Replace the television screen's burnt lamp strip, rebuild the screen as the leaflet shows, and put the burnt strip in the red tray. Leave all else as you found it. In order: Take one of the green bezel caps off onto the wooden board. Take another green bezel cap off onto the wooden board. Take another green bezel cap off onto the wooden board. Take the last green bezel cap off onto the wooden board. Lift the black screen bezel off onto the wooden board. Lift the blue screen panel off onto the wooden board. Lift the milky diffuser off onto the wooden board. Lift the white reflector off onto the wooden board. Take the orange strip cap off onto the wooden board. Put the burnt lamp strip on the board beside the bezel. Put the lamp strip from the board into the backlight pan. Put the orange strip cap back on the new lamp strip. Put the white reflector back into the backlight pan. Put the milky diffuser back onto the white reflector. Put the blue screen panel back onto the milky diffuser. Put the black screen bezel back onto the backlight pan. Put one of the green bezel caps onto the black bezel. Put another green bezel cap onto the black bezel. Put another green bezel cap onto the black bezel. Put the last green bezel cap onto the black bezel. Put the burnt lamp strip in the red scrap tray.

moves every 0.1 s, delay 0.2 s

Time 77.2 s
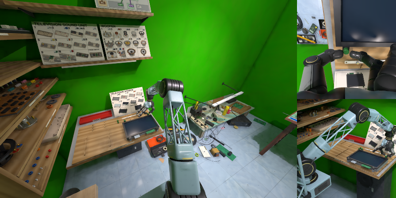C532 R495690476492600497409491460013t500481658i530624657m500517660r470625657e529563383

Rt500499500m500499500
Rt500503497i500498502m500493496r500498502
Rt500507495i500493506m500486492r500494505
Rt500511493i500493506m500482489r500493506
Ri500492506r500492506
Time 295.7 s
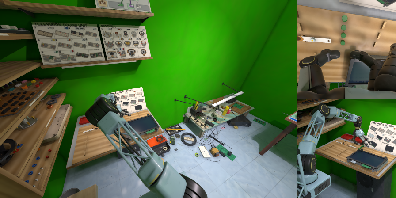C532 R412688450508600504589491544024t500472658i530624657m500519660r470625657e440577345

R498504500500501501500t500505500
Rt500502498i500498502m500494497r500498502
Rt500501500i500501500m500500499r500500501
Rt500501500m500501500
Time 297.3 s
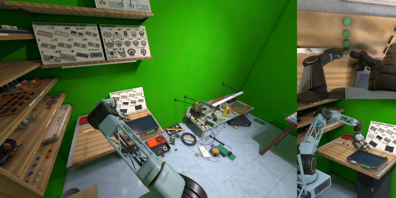C532 R411700451508600503591492541018t500478658i530624658m500519660r470623658e439584348

Rt500505500m500495500
Rt500505500m500495500
Rt500504500m500495500r500502498
Rt500500499m500497498r500502498
Rt500502498i500499500m500494497r500499500
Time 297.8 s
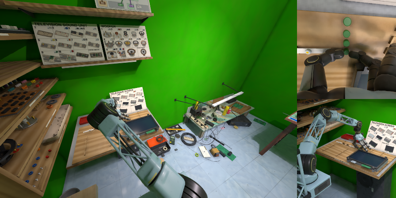C532 R411700451508600504591492541011t500482658i530623659m500516661r470623659e439584348

Rt500503497i500498502m500493496r500499501
Rt500504498i500498502r500499501
Ri500499501m500493497r500499500
Rt500505498i500498501m500492496r500498502
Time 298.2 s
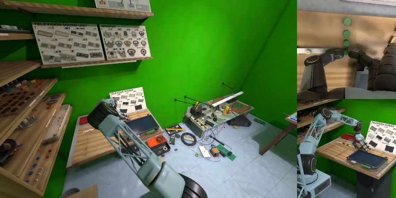C532 R411700451508600504591492541010t500481658i530619662m500515660r470619662e439584348

Rt500505497i500497502m500491495r500497502
Rt500506497i500497502m500490495r500494505
Ri500493505
Rt500507496i500492505m500489494
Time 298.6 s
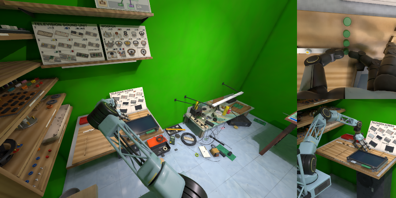C532 R411700451508600503591492541010t500481658i530617664m500515660r470617664e439584348

R500499500i500493505m500488494r500499500
Rt500508496i500494504m500487493
Ri500494504r500500499
Rt500509495m500486492r500502499
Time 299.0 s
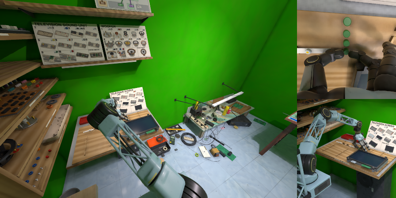C532 R411700451508600503591492541010t500482658i530609669m500515660r470612668e439584348

hold
Ri500497501m500484491r500502498
Rt500510494i500497501r500501499
Ri500496502
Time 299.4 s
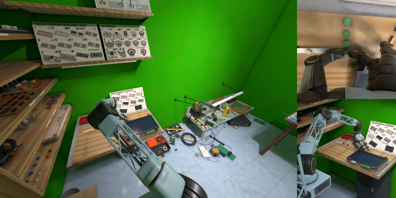C532 R411700451508600503591492541010t500482658i530604672m500515660r470608670e439584348

R501499500i500494503r500502499
R500497500
R501492500e498498496
R501485500e499495495
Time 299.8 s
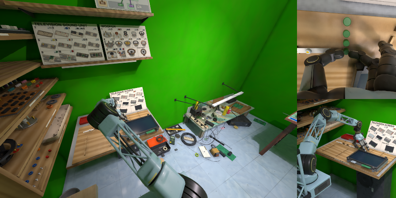C532 R411699451508600503591492541010t500482658i530599675m500515660r470606672e439584348

R505478501e503489496
R512471503e507483498
R521470506e511480500
R531473510
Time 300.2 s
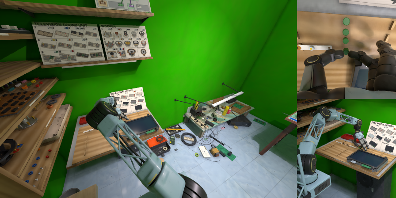C532 R413692451508600504591492541010t500482658i530596676m500515660r470607671e440579346

R541482513500501499500
R548491515
R552497515
R554500516
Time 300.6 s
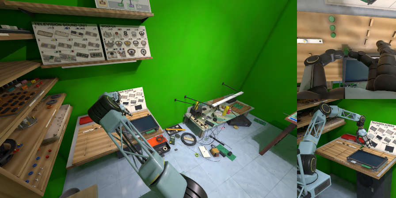C532 R427682456508600504591491540010t500482658i530596676m500515660r470607671e446571348

R554500516
R553500516e519495515
R552500515e518496515
R552499515e519496515
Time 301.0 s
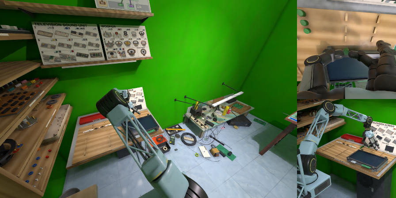C532 R449682463508600504591491540010t500482658i530596676m500515660r470607671e455568355

R553498515e521496515
R553498515e523497516
R552500515e523499517
R549502515e522501518
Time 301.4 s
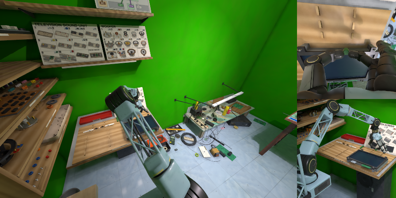C532 R472682469508600504591491540010t500482658i530596676m500515660r470607671e464566362

R542506513e519504516
R532508510e514505513
R521508506e509505509
R510507503e504504505
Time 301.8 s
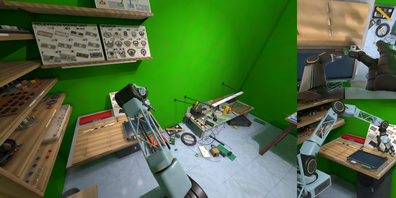C532 R491684475508600503591491540010t500482658i530596676m500515660r470607671e472567369

R504505501e500503502
hold
hold
R500500500
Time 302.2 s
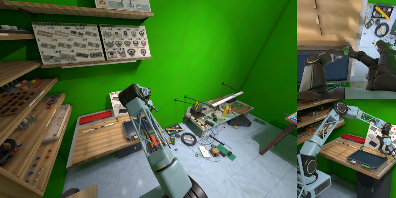C532 R495686476508600504591491540010t500482658i530596676m500515660r470607671e474569370

hold
R500502500
R500504499
R499505499
R499505500
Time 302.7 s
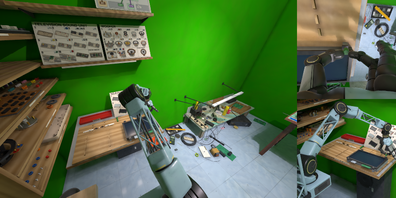C532 R495687476508600504591491540010t500482658i530596676m500515660r470607671e473569370

R500505500
R500505500
R500505500
R500505500
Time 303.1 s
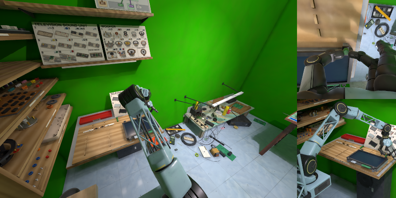C532 R495689476508600504591491540010t500482658i530596676m500515660r470607671e473570371

R500506500
R500508500
R500509500
hold
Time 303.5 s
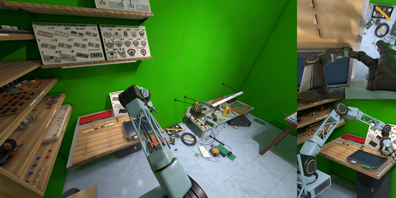C532 R495690477508600504591491540010t500482658i530596676m500515660r470607671e473571371

R500501501
hold
hold
hold
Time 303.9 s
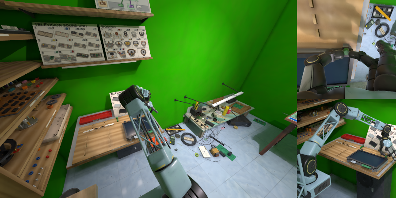C532 R495690476508600504591491540010t500482658i530596676m500515660r470607671e473571371

hold
hold
R500500500
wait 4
Rt500505498m500491496
Rt500500499m500499500r500501500
Rt500499500m500501500
hold
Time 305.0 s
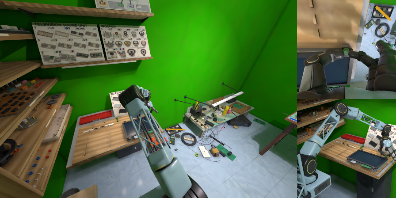C532 R495690476508600504591491540010t500482658i530596676m500515660r470608671e473571371

Rt500498500m500502500r500500501
Rm500502500r500500501
Rt500496500m500504500r500499501
Rt500497500i500514492r500508494
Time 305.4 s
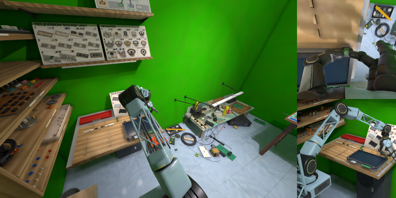C532 R495690476508600504591491540013t500480658i530596676m500517660r470609670e473571371

Rt500498500i500517491r500511492
Ri500519488
R500499500i500514489r500509492
R500498499i500510492r500508493
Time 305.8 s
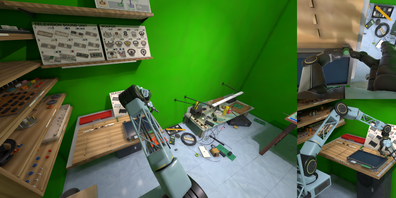C532 R495690476508600504591491540019t500478657i530612667m500520660r470616664e473571371

R500494499i500508493
R500489499i500505496
R495486499
R487486497r500501499
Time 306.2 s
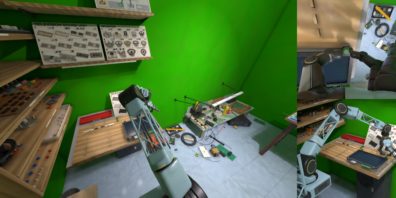C532 R495688476508600504591491540019t500477658i530623658m500520660r470624658e473569370

R475489494
R464493492
R455496491
R448499490
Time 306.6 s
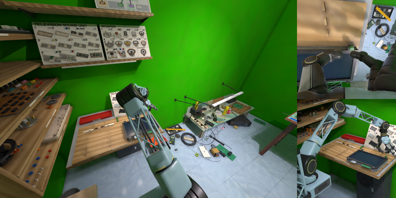C532 R487684474508600504591491540020t500477658i530625657m500520660r470624657e471567367

R445501488
R445501487e475507485
R446501487e476508486
R446502488e478510487
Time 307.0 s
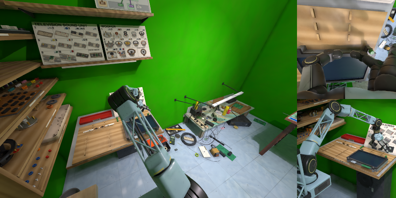C532 R466683470508600504591491540020t500477658i530625657m500520660r470625657e463568362

R446503489e480511489
R446502490e481512490
R446501490t500501500e482513491
R446501488e483513491
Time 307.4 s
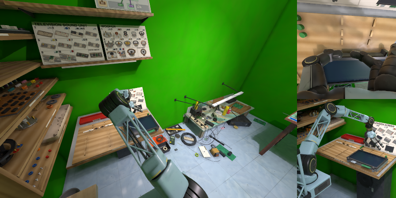C532 R440684464509600504591490540020t500477658i530625657m500520660r470625657e451573355

R448502488e484514492
R451506489e485517494
R459509492e488517497
R469513493e490516499
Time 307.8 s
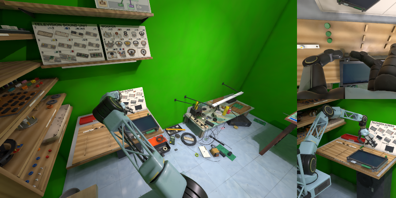C532 R418685459509600504591490540019t500478657i530625657m500520660r470625657e444580351

R480511496e493512500
R490510498e496508500
R496506500
R500503500
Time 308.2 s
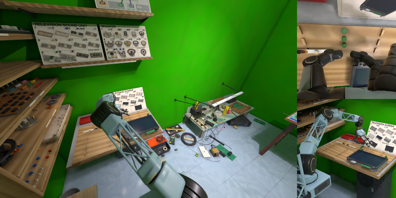C532 R408690457509600504591490540019t500478657i530625657m500520660r470625657e440586351

hold
hold
R500500500
R500503500
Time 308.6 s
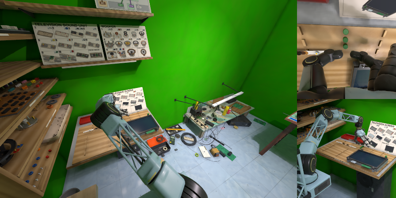C532 R408691457508600504591491540019t500478657i530625657m500520660r470625657e440586351

R501507500
R501512500
R500515500
R500516500
R500513501500500501500
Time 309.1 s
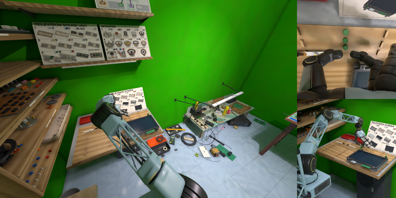C532 R408695457508600504591491540019t500478657i530625657m500520660r470625657e440588352

R500510500
R500506500
R500503499
R501501500
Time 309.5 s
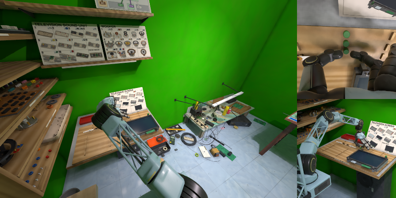C532 R408700457508600504591492540019t500478657i530625657m500520660r470625657e439590353

hold
hold
Rt500503501m500496500
Rt500504501m500495500
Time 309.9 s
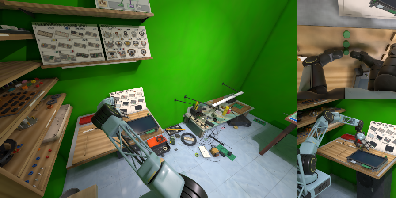C532 R408700457508600504591492540019t500478657i530625657m500520660r470625657e440590353

Rt500504500m500495500
Rt500504500m500495500
Rt500500499m500497498
Rt500502498i500496503m500495497r500496503
Rt500503498i500494505m500494497r500494505
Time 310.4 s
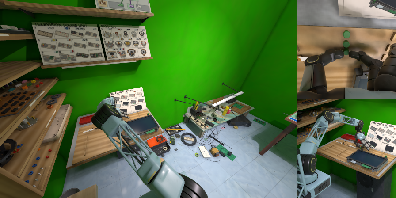C532 R408700457508600504591492540011t500481659i530625657m500516661r470625657e439590353

Ri500493506r500494505
Rt500504498i500494505m500493497r500495504
Ri500493505r500494505
Rt500505497i500494504m500492496r500493505
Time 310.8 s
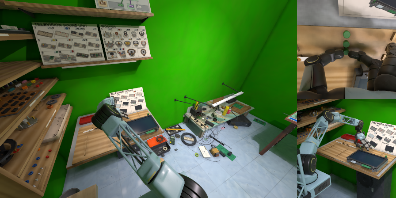C532 R408700457508600504591492540010t500481658i530618662m500515660r470619662e439590353

Ri500494504m500491496r500492505
Rt500506497i500494504m500490495r500494504
Ri500495503r500495503
R500499499t500507496i500495503m500489494r500495503
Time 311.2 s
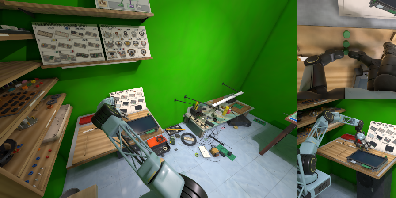C532 R408700457508600504591492540010t500481658i530611667m500515660r470610668e440590353

Ri500496503m500488494r500495503
Rt500508496i500495503m500487494r500496503
Rt500509495i500495502m500487493r500496502
Rm500486492r500496502
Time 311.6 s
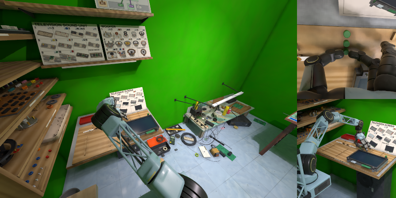C532 R408700457508600504591492540010t500481658i530605671m500515660r470605671e439590353

Rt500510495i500496502m500485492r500495502
hold
Rt500510494i500496502m500484491r500496502
R500499500
R500497500i500497502r500497502
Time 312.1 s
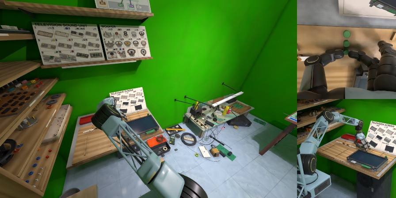C532 R408700457508600504591492540010t500481659i530598675m500515661r470598674e439590353

R501493500
R502487499
R505479497
R508472495
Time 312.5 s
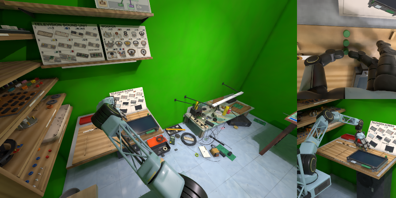C532 R408698457508600504591492540010t500481658i530596676m500515661r470596676e440589352

R516470493
R527473492
R537480490e508470487
R544488487e508472487
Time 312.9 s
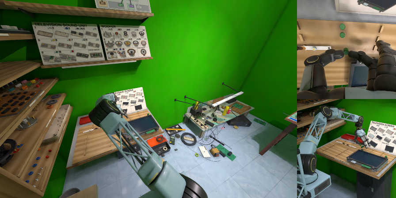C532 R413687455507600504591492540010t500481658i530595676m500515661r470595676e441580349

R547495485
R549498484
R551499485
R551500486
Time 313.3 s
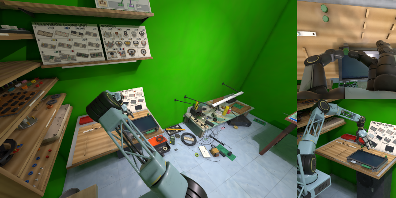C532 R432682449507600504591492540010t500481658i530595676m500515661r470595676e446567343

R551500486
R551500485
R551500485
R551500484
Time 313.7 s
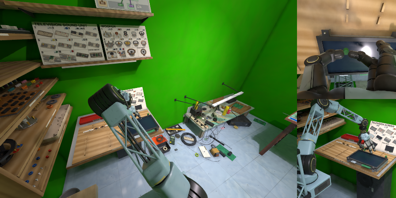C532 R454682443507600504591492540010t500481658i530595676m500515661r470595676e453556341

R551499484e516484498
R552498485
R551498485
R551499485
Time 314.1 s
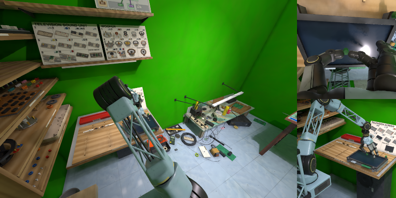C532 R475682437507600504591492540010t500481658i530595676m500515661r470595676e461547340

R551500485
R550500484499500499500
R548501485
R546503485
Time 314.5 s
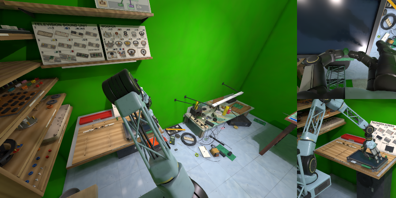C532 R500682429507600504591492540010t500481658i530595676m500515661r470595676e473539341

R539506487
R529508490
R518508494
R509507497
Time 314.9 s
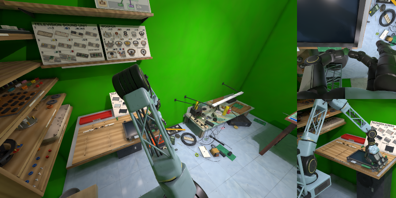C532 R516685424507600503591492540010t500481658i530595676m500515661r470595676e481536343

R503504499
R500502500
hold
hold
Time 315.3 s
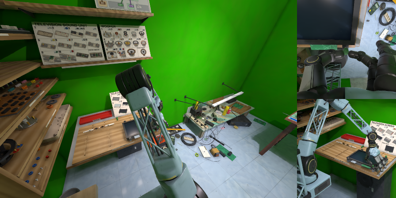C532 R519687423508600503591492540010t500481658i530595676m500515661r470595676e482536344

hold
R500501500
R500503500
R500504500
R500505500
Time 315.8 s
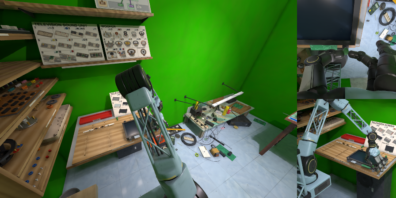C532 R518687423508600503591491540010t500481658i530595676m500515661r470595676e482537345

R500505500
R500505500
R500505500
R500506501
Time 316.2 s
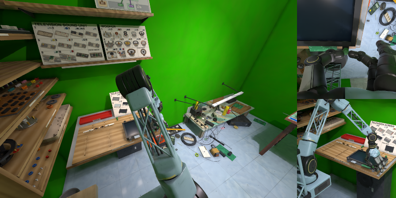C532 R518689423508600503591491540010t500481658i530595676m500515661r470595676e482538346

R500506501
R500508500
R500508500
R500500500
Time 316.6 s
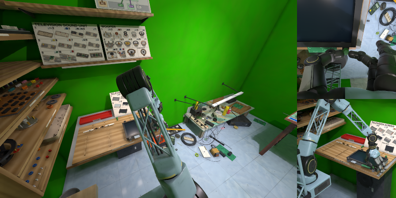C532 R518691424508600503591491540010t500481658i530595676m500515660r470595676e482539347

hold
hold
hold
hold
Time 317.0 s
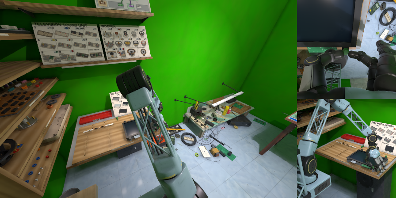C532 R518690424508600503591492540010t500481658i530595676m500515660r470595676e482538347

hold
Rt500508496m500487493r500499500
Rt500503499m500495498
Rt500499500m500500501r500501500
Rm500501500r500501500
Rt500499500
Rt500498500m500502500
Rt500496500m500504500
Rt500496500m500505500
Rt500498500i500510495r500509495
Ri500517491r500517490
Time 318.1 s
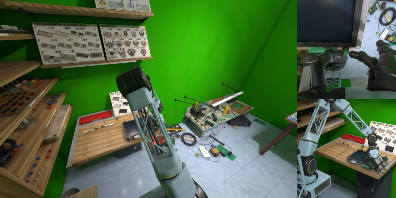C532 R518691424508600503591491540018t500478658i530595676m500519660r470596676e482538347

Ri500517490r500522486
R500498500i500513491r500518488
R500496500r500512491
R500492500i500507495r500506495
